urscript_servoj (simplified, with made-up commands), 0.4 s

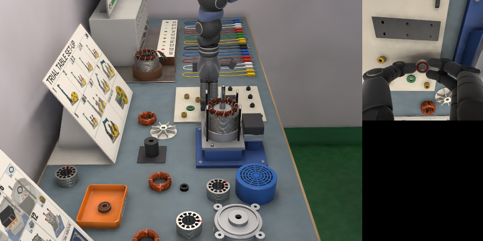R joints 112 47 -126 103 -67 12 34, 761 -351 38, -1 3 -100, -34 94 4, 21, tips 0 -25 158, 15 20 160, -15 19 160. Torso joints 663. Base. Camera 383 782 727, 33 -78 -53, -93 -37 -3
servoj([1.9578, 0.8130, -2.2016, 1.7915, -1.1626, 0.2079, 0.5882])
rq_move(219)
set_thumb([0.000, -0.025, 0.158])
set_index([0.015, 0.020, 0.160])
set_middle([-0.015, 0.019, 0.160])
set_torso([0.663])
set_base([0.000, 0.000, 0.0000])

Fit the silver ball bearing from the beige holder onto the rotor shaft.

servoj([2.0684, 0.7987, -2.1423, 1.8773, -1.2588, 0.2890, 0.6780])
rq_move(244)
set_thumb([0.000, -0.020, 0.156])
set_index([0.015, 0.014, 0.158])
set_middle([-0.015, 0.014, 0.158])
set_base([0.000, 0.000, -0.0001])
